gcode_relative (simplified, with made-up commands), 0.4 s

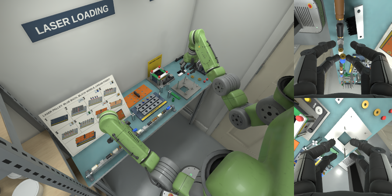R 594 -357 165, 4 -4 -100, -66 -75 0, 30, tips 19 -23 146, 18 23 146, -18 23 146, -18 -23 146. L 501 205 80, 2 -35 -94, 100 3 1, 30, tips 18 23 147, 18 -23 147, -18 -14 148, -18 14 148. Base. Camera 151 381 874, 48 -40 -78, -64 -77 0

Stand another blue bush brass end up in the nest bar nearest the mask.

T1 G91 G1 X-0.1 Y-0.6 Z-0.1 A0.0 B0.0 C0.0 S29.7
T2 G91 G1 X38.5 Y-56.1 Z31.1 A24.3 B-2.2 C-6.5 S30.1
